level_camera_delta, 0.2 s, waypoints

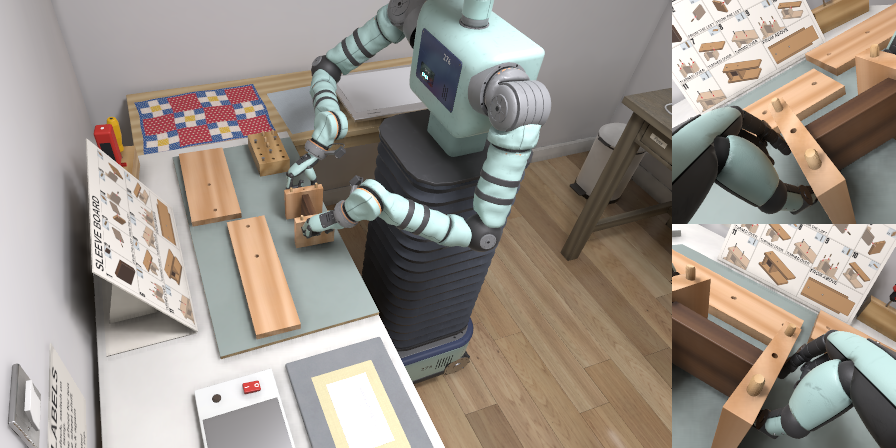R -46 937 1047, 11 93 -36, -96 0 -29, 25, tips 14 13 104, 15 63 105, 5 36 62. L -2 936 911, -11 93 36, 96 0 29, 25, tips 14 -12 105, 15 -63 105, 5 -36 63. Base. Camera 1867, 3 70 71, 100 -5 0

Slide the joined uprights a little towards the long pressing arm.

R497498494498499499498t505502500i500500500m500500499 L494499508502500500497t501498500i499501500m500500499 B500500500
